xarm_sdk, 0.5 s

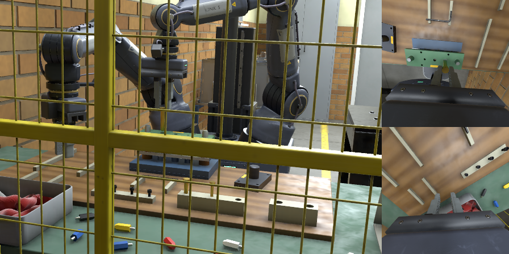R 646 -230 104, 0 1 -100, 49 87 0, 26. L 390 -89 181, 0 0 -100, 0 -100 0, 17. Base. Camera 1566 296 376, -95 -25 -20, -26 96 4
right.set_servo_cartesian([645.8, -230.4, 104.4, 179.8, -0.3, 150.5])
right.set_gripper_position(201)
left.set_servo_cartesian([390.1, -88.6, 180.9, 179.9, -0.1, 0.1])
left.set_gripper_position(129)
base.move(0.0, 0.0, 0.0)

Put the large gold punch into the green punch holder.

right.set_servo_cartesian([645.6, -230.5, 104.6, 179.8, -0.2, 150.5])
left.set_servo_cartesian([389.2, -88.8, 170.8, 179.8, -0.2, 0.1])
left.set_gripper_position(1)
base.move(0.1, 0.0, 0.0)
